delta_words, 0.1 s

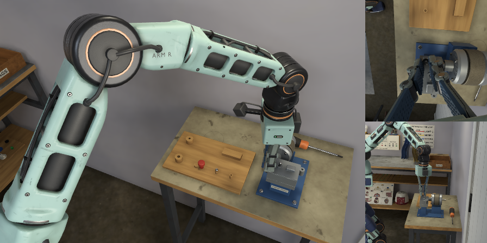R 173 657 486, 2 100 0, 10 -1 99, 13. Base. Camera 773, -5 71 70, 100 8 0

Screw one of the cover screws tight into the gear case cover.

R left 1 cw 6 B500500500
